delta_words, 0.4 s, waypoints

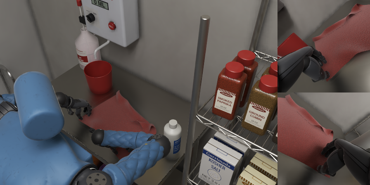R -138 1199 883, 0 100 1, 82 -1 58, 39, tips 17 19 124, 26 75 124, 6 75 125, -15 76 121. L -355 1199 1121, 1 100 0, -72 1 -69, 28, tips 17 -25 124, 26 -70 125, 6 -70 124, -15 -70 121. Camera 2116, -3 68 73, 100 4 0

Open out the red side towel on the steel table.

R left 9 down 4 near 10 tipaway 0 open 4t499496500i500500500m500500500r500500500 L left 16 down 5 near 6 cw 1 tipleft 1 open 2t500503500i500501499m500501500r500500500
